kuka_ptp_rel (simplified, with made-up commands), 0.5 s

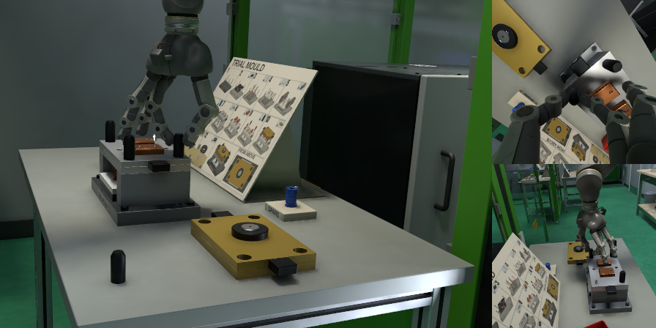R joints 61 41 43 106 -53 56 -139, 530 -247 150, 0 0 -100, -57 82 0, 16, tips 0 -21 176, 30 95 176, 0 19 179, -30 94 176. Torso joints 809. Camera 40 -1190 340, 55 81 -22, 83 -55 5

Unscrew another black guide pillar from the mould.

PTP_REL {A1 -7.04, A2 -3.39, A3 -9.72, A4 -0.09, A5 10.26, A6 -3.71, A7 47.65}
GRIP(22.3)
SET_thumb({thumb_x 0.0, thumb_y -2.7, thumb_z 0.4})
SET_index({index_x 0.0, index_y 10.6, index_z -5.3})
SET_middle({middle_x 0.0, middle_y 2.9, middle_z 0.5})
SET_ring({ring_x 0.0, ring_y 11.6, ring_z -5.5})
